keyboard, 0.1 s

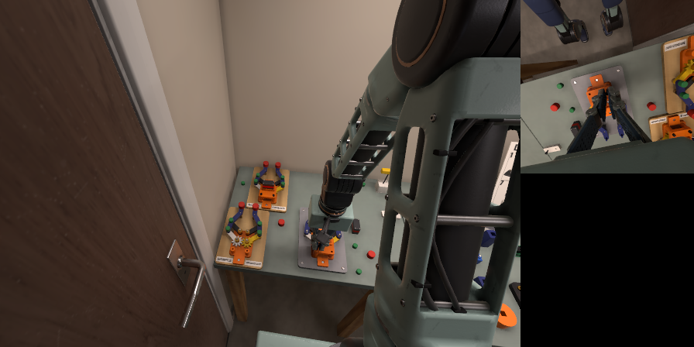R 167 654 344, 0 100 0, -99 0 14, 6. Base. Camera 1536, 0 73 69, 100 0 0

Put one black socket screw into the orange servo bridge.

> a1 f1 x6
